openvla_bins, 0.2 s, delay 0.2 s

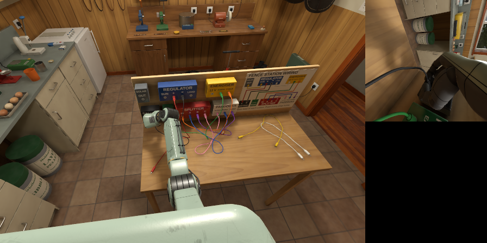R -167 0 1002, 4 -7 100, -98 20 5, 3, tips 23 39 128, 25 68 130, 8 54 76, -14 52 67. Base. Head 83 48. Camera 847, 0 -67 -74

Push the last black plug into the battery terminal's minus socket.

128 128 128 128 128 128 16 128 128 128 128 128 128 128 128 128 128 128 128 128 128 128 128 128
